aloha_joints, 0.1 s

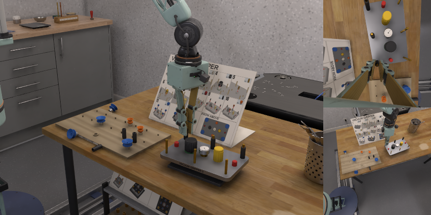R joints -28 62 84 0 35 40, 821 425 99, 0 0 -100, -21 -98 0, 15. Torso joints 252. Base. Camera 1532 -524 650, -61 70 -37, 75 66 0
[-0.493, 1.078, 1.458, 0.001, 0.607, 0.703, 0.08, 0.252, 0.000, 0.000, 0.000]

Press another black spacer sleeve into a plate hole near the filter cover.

[-0.492, 1.083, 1.457, 0.003, 0.602, 0.701, 0.04, 0.252, 0.000, 0.000, 0.000]
